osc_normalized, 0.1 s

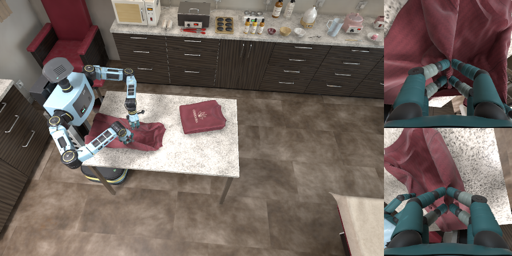R 448 -147 167, -2 24 -97, -43 -88 -21, 0, tips 19 -9 128, 19 4 128, -19 8 129, -19 -8 129. L 440 -6 110, 1 -27 -96, 69 -69 20, 0, tips 19 11 129, 19 -4 126, -19 -8 128, -19 8 128. Base. Camera 1016 -897 1540, -9 55 -83, 99 17 1

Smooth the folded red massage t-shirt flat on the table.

[0.000, 0.000, 0.000, 0.000, 0.000, 0.000, 1.00, 0.000, 0.000, 0.000, 0.000, 0.000, 0.000, 0.000, 0.000, 0.000, 0.000, 0.000, 0.000, 0.005, -0.041, -0.073, -0.015, 0.004, 0.024, 1.00, 0.000, 0.000, 0.000, 0.000, 0.000, 0.000, 0.000, 0.000, 0.000, 0.000, 0.000, 0.000, 0.000, 0.000, 0.000]
